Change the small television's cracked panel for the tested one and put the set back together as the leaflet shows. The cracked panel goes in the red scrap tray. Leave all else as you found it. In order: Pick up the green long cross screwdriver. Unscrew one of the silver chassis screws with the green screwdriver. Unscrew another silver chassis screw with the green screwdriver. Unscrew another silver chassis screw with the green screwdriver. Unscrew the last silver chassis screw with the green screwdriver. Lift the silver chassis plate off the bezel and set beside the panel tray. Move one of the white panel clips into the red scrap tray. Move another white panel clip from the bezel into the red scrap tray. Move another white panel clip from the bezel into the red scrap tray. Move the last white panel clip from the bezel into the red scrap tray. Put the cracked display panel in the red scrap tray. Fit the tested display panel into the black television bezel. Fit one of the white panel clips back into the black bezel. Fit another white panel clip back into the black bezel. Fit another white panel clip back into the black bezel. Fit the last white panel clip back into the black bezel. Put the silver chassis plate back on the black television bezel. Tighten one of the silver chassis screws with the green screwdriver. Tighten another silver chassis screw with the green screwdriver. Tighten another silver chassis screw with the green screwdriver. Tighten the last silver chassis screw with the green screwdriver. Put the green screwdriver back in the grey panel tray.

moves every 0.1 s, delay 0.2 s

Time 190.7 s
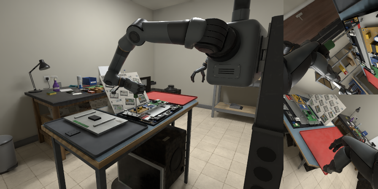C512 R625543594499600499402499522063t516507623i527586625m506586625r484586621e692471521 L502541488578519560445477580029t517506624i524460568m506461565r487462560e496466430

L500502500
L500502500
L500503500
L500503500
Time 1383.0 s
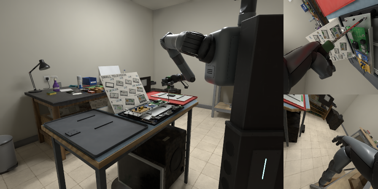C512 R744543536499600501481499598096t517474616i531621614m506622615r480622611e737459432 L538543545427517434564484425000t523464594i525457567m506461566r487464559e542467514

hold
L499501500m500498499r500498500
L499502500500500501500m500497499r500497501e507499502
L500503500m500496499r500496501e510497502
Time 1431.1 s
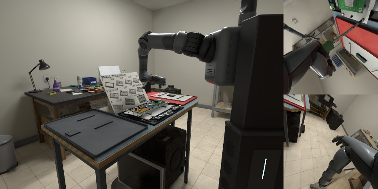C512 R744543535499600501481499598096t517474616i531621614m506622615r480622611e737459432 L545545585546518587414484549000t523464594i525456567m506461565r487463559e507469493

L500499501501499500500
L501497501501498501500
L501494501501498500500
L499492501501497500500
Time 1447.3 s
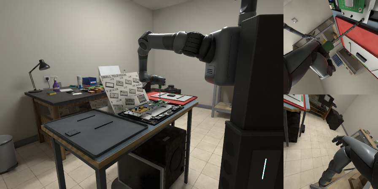C512 R744543535499600501481499598096t517474616i531621614m506622615r480622611e737459432 L545545585546517587414484548000t523465594i525456567m506462565r487463559e507469493

L500500501500499500500
L501498502500498501500
L501495501
L500492500500497500500
L497493502500491500500
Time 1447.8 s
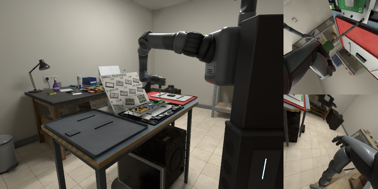C512 R744543536499600501481499598096t517474616i531621614m506622615r480622611e737459432 L545545585545518588413484547000t523464594i525456567m506462565r487463559e507468493

L494495503500485500500
L492497503500482500500
L491499503500481500500
L492500502500482500500
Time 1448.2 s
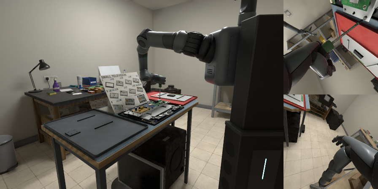C512 R744543535499600501481499598096t517474616i531621614m506622615r480622611e737459432 L543542586533518593408484536000t523464594i525456567m506462565r487463559e505465489

L492500501500482500500
L492500500500482500500
L491500500500482500500
L491499500500481500500
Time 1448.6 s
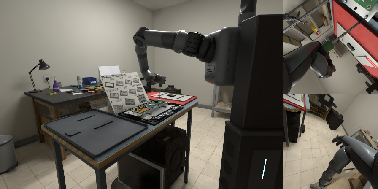C512 R744543536499600501481499598096t517474616i531621614m506622615r480622611e737459432 L538542587506518598402484508000t523464594i525456567m506462565r487463559e500465483

L492499499500482500500
L492499499501482500500
L492498499501482500500e496508496
L492498498500482500500e499504500
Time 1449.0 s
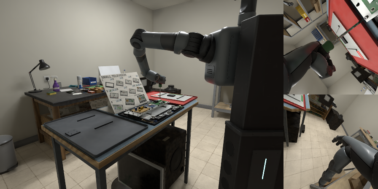C512 R744543535499600501481499598096t517474616i531621614m506622615r480622611e737459432 L533542587478518596403484481000t523464594i525456567m506462565r487463559e496469477

L492499497501481500500e501503503
L491501495501481500500e503503506
L491501495501481500500
L492500495500481500500
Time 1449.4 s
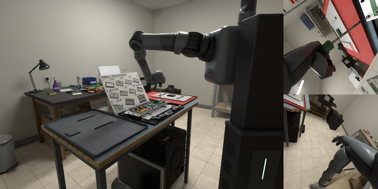C512 R744543535499600501481499598096t517474616i531621614m506622615r480622611e737458432 L529542586453518586412484455000t523464594i525456567m506462565r487463559e495471476

L493500494500481501500
L494499494501481501500
L494499494501481500500
L494499494500481500500
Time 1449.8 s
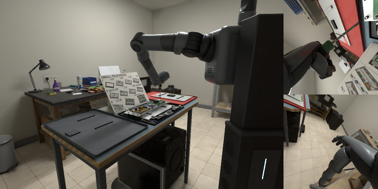C512 R744543535499600501481499598096t517474616i531621614m506622615r480622611e737458432 L524542583431518570428484433000t523464594i525456567m506462565r487462559e496472480

L495499494500482501500
L498499495501488501500
L500499498
Le502496503
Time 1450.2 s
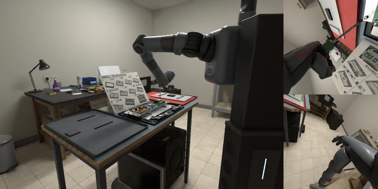C512 R744543535499600501481499598096t517474616i531621614m506622615r480622611e737458432 L521542579415518549449483416000t523464594i525456567m506462565r487462559e499475485

hold
hold
L498500497500492499500
L497499494500484499500
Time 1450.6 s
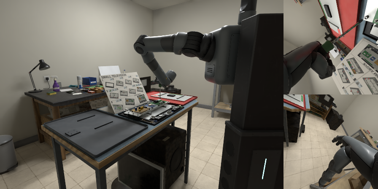C512 R744543535499600501481499598096t517474616i531621614m506622615r480622611e737457432 L521542578413517546452484414000t523464594i525456567m506462565r487462559e501474487

L497500492500482500500
L497500491500481500500
L498500490500481500500
L499500491500481500500
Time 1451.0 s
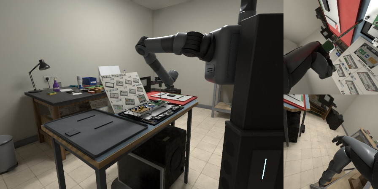C512 R744543535499600501481499598096t517474616i531621614m506622615r480622611e737458432 L519542576406518529468484407000t523464594i525456567m506462565r487462559e503477490

L499499491500481500500e514506514
L500499491500481500500
L501499491500481500500
L501500491500482500500
